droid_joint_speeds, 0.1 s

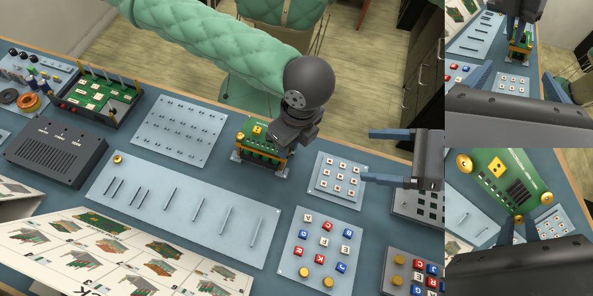R joints 103 7 -95 86 -78 87 -165, 753 212 99, 0 1 -100, -89 46 0, 21. L joints 77 73 -71 101 148 -68 108, 727 373 137, 0 -91 -41, -100 0 0, 96. Torso joints 462. Base. Camera 1134 222 698, -47 -21 -86, -38 93 -1

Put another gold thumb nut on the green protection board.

[-0.02, 0.00, -0.01, 0.00, -0.01, -0.01, 0.00, 1.00, 0.00, 0.00, 0.00, -0.01, 0.00, 0.00, 0.00, 0.12, 0.000, 0.000, 0.000, 0.00]
